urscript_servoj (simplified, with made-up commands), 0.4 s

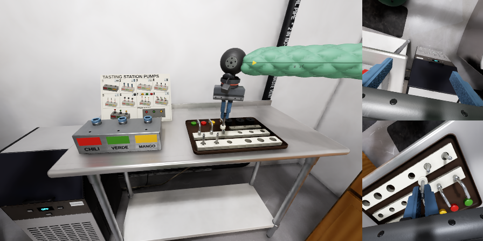R joints 127 53 -113 115 -67 88 -104, 663 -247 1090, 0 0 -100, 32 95 0, 8. L joints 18 113 6 121 122 -98 31, 485 515 1201, 0 0 -100, 0 100 0, 110. Torso joints 555. Base. Head -6 27. Camera 149 -8 1343, 88 -9 -46, -10 -99 0
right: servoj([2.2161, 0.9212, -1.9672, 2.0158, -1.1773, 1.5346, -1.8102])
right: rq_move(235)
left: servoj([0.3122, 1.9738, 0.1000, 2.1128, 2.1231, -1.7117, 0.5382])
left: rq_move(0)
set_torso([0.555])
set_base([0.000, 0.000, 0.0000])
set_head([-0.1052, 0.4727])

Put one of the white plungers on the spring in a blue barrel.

right: servoj([2.2193, 0.7567, -1.9207, 1.9436, -1.1053, 1.5183, -1.7298])
right: rq_move(254)
left: servoj([0.3141, 1.9738, 0.1001, 2.1137, 2.1238, -1.7121, 0.5390])
set_base([0.000, 0.000, -0.0001])
set_head([-0.1023, 0.4720])
